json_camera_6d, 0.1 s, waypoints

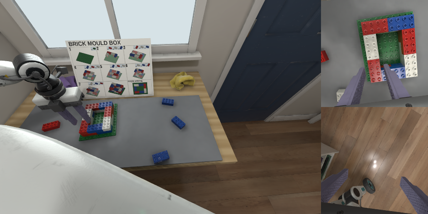R 539 318 270, 0 63 78, 39 72 -58, 128. L -341 58 530, 0 62 78, 98 -14 11, 45. Base. Head 22 51. Camera 531, 0 -63 -78
{"right": {"position": [0.539, 0.318, 0.270], "rotation": [0.920, -0.306, 0.244, 0.391, 0.716, -0.578], "gripper": 0.128}, "left": {"position": [-0.341, 0.058, 0.530], "rotation": [-0.177, -0.768, 0.615, 0.984, -0.139, 0.110], "gripper": 0.045}, "base": [0.000, 0.000, 0.000], "head": [0.385, 0.891]}

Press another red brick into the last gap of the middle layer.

{"right": {"position": [0.539, 0.318, 0.270], "rotation": [0.924, -0.299, 0.240, 0.383, 0.717, -0.582], "gripper": 0.128}, "left": {"position": [-0.339, 0.063, 0.525], "rotation": [-0.175, -0.763, 0.622, 0.985, -0.137, 0.109], "gripper": 0.045}, "base": [0.000, 0.000, 0.000], "head": [0.367, 0.886]}
